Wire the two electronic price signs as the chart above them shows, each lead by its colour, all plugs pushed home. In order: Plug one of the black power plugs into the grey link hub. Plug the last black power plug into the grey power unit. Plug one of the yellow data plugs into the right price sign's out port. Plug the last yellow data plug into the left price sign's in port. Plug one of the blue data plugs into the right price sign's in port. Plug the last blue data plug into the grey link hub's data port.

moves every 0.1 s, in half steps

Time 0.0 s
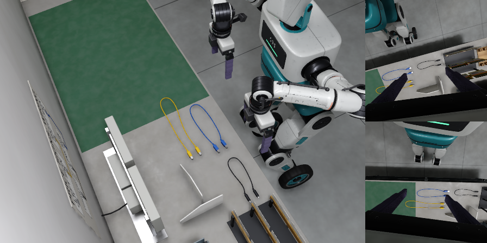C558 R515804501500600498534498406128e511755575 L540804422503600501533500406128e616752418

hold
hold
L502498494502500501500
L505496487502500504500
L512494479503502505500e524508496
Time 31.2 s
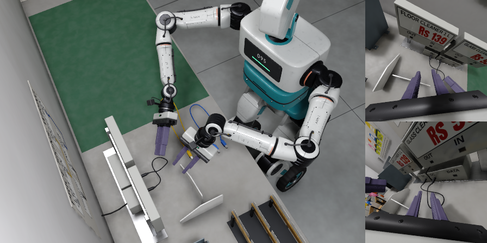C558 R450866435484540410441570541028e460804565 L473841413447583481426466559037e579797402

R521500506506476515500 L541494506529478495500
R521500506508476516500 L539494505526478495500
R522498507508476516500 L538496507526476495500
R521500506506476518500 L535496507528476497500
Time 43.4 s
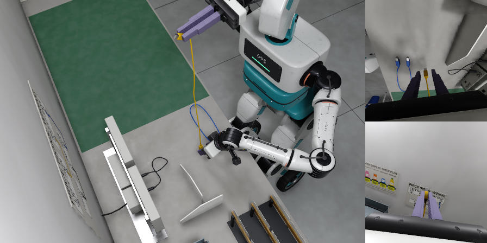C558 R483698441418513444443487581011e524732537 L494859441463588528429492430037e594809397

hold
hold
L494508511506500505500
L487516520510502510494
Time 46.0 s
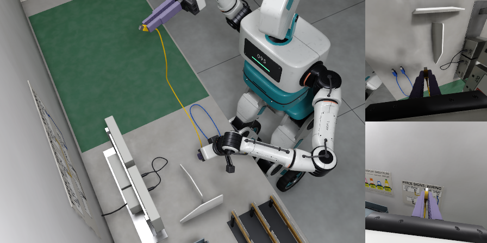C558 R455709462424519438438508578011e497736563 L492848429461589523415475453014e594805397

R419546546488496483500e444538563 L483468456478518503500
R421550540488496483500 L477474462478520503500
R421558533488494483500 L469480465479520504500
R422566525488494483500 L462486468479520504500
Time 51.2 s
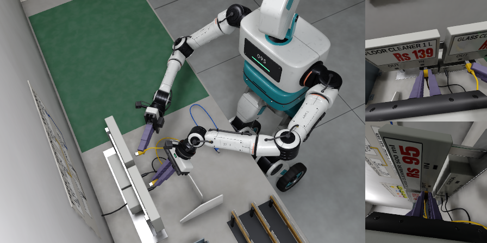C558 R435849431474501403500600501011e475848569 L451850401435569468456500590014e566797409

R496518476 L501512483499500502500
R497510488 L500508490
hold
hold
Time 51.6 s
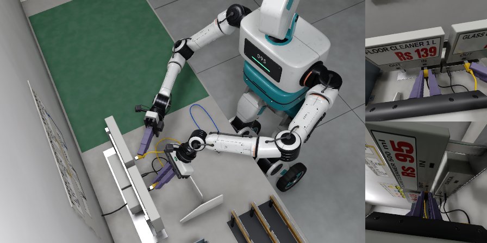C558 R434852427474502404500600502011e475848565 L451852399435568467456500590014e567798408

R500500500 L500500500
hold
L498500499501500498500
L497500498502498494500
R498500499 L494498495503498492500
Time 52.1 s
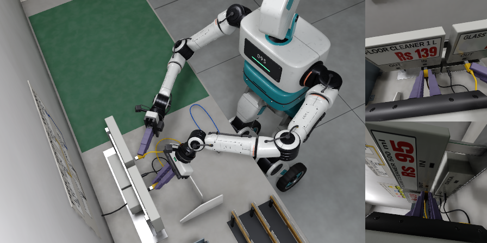C558 R434852427474502404500600502011e475848565 L451852398436570468455501589014e566798409

R494498498 L492498497503500492500
R491498495 L494500498502500494500
R490498497 L494498498501500496500
R492498497 L492498497
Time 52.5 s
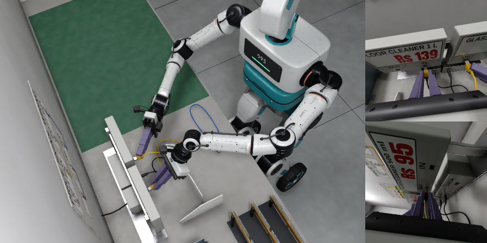C558 R433851427474501403500600501011e474847564 L449852398440573469455501589014e562797412

R491502495 L491500495
R491500495 L491502495
R491498495 L491500495
R489498494 L488500493
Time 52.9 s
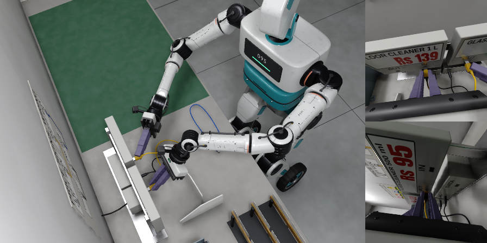C558 R431852426474502403500600502011e472845563 L448852397440574469455501589014e560798414

R488498493 L485500491
R486498492498500499500 L482500491
R486498492 L479502488
R482498491 L475502486
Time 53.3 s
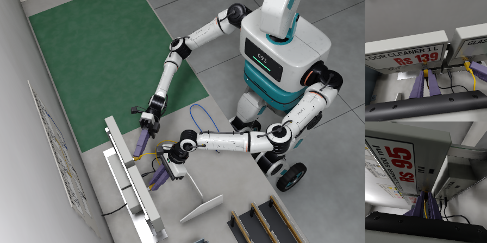C558 R430852425475502403501600502011e471843562 L448851397442575470455501589014e559798415

R480500490 L471504485
R480498490 L477508490
hold
R488498493 L483508492
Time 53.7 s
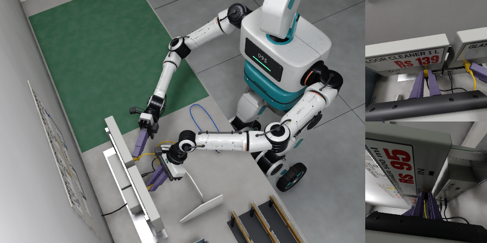C558 R429852425475502403501600502011e470841562 L447851396441575469455501589014e558798416

R492498497 L488508493
R497498498 L491506495
R498498499 L495506496499500502500
R500498500 L497506498
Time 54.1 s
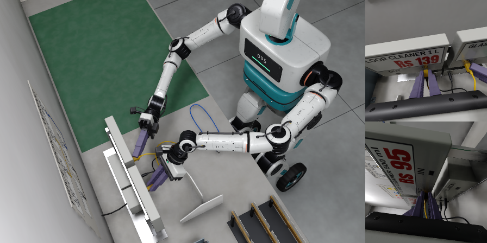C558 R429852425474502403501600502011e471843562 L446851396440574469455501589014e559798415

hold
hold
L500502500
hold
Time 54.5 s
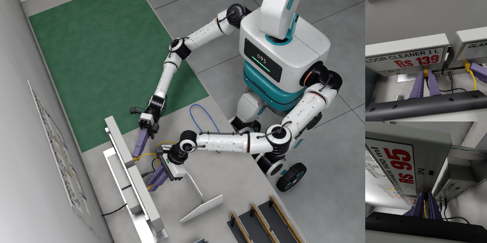C558 R429852425474502403501600502011e471843562 L446851396440573469455501589014e560798414

hold
hold
L500500500501500498515
L500500500501500498508
hold
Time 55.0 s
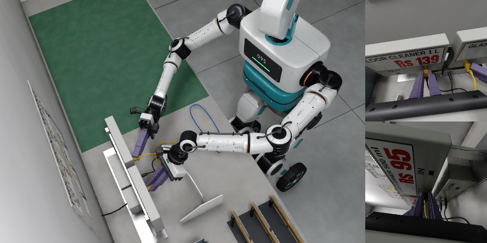C558 R429852425474502403501600502011e471843562 L446851396440574469455501589014e560798414

hold
hold
hold
L500500500
hold
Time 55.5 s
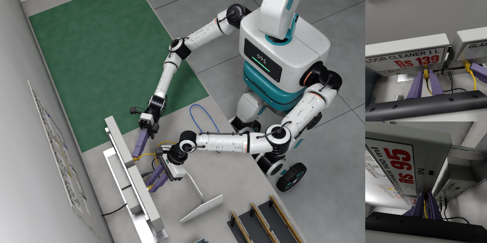C558 R429852425474502403501600502011e471843562 L446851396440574469455501589022e559798414

hold
L500502500
L500504500499500502478
hold
L500500500500500500500
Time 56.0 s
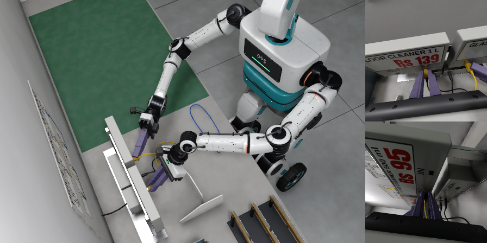C558 R429852425474502403501600502011e471843562 L446852396440573469455501589014e560798414

hold
hold
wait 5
L497498500
L494496498
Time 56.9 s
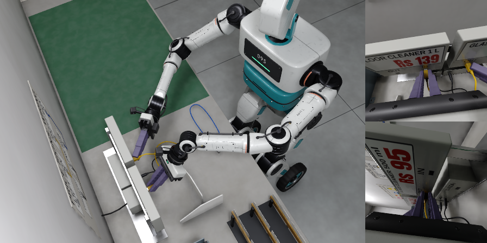C558 R429852425474502403501600502011e471843562 L446852396440574469455501589014e559798415

L491496498
L488496496499500502500
L487496495
hold
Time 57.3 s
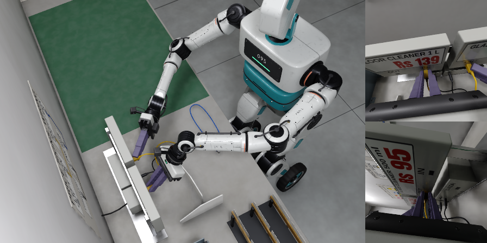C558 R429852425474502403501600502011e471843562 L446852396441575469454501589014e558798416

L491496498
L497496500
L500496503
L502496504
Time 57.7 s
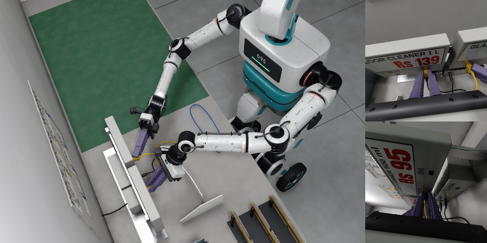C558 R429852425474502403501600502011e471843562 L446852396440574468454501589014e558798415

L503496505
hold
hold
hold
L500496503
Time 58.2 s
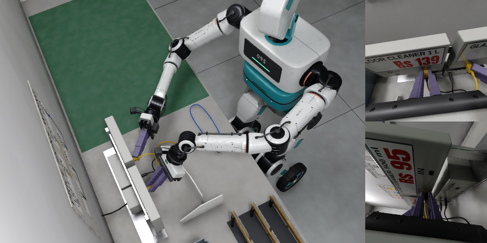C558 R429852425474502403501600502011e471843562 L446852396440573468454501589014e559798415

L499496502
L494496501
L493496499
hold
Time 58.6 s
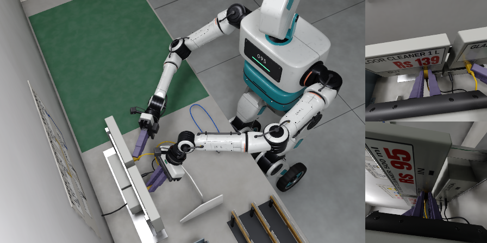C558 R429852425474502403501600502011e471843562 L446852396441574469454501589014e558798416

hold
L497496500
L499496502
hold
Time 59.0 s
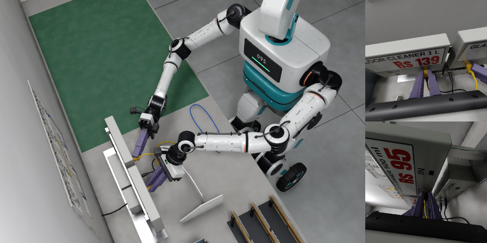C558 R429852425474502403501600502011e471843562 L446852396441574468454501589014e558798416

hold
R502500501499500502516 L499496502499502502515
hold
R502498501 L497496500
hold
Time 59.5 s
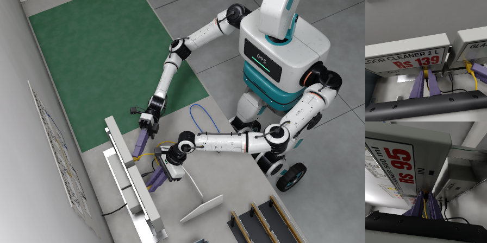C558 R429851425474501403500600501026e472844562 L446852396440574469455502589015e558798416

R499502502
L500502500
hold
R500500500
hold
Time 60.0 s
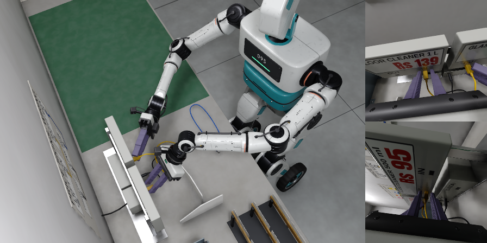C558 R429851425474501403500600501027e472843562 L445851396440573469455501589029e558798416

hold
hold
hold
L501500498
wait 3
L504500501500500500471
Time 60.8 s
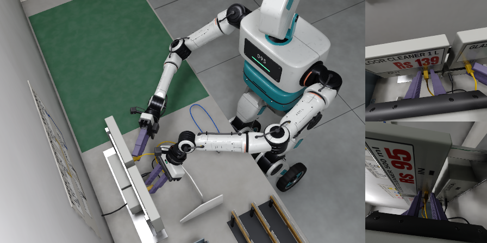C558 R429851425474501403500600501027e472843562 L445851396440573469455501589029e558798415

L509500502
L507500501
hold
hold
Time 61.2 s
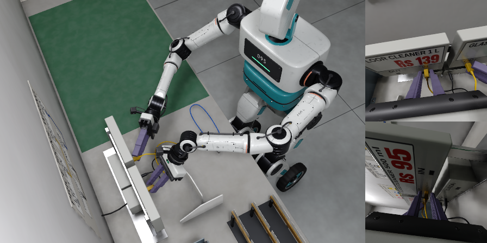C558 R429851425474501403500600501027e472843562 L447851396440573469455501589015e560798414

hold
hold
hold
L497500498
L492500497
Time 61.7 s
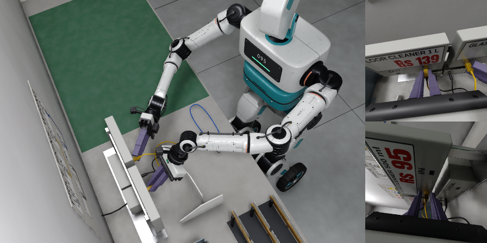C558 R429851425474501403500600501027e472843562 L447851396440574469455501589014e559798414

L489500494
L485502493
L483502492
L482502491
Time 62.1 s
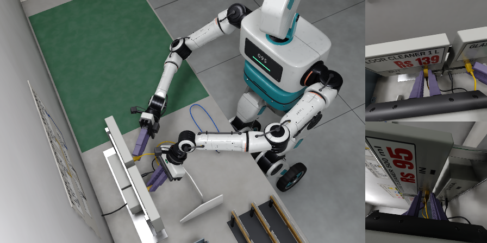C558 R430851425474501403500600501027e472843562 L446851396441575469455501589014e558798416

L480502490499500504500
hold
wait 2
L483502489
L486502492
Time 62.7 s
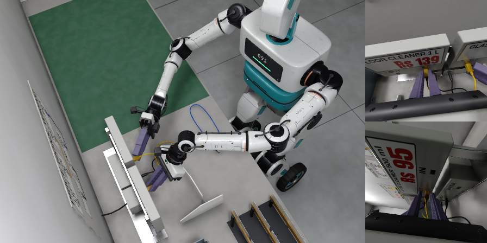C558 R430851425474501403500600501027e472844562 L446851396442575469455501589014e557798416

L489502494
L492500497
L494500498
hold
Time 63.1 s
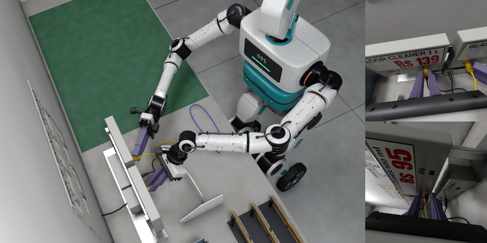C558 R429851425474501403500600501027e472844562 L446851396440574469455501589014e559798415

L494500498
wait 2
L498500499
L500500500500500500515
L500500500500500500500
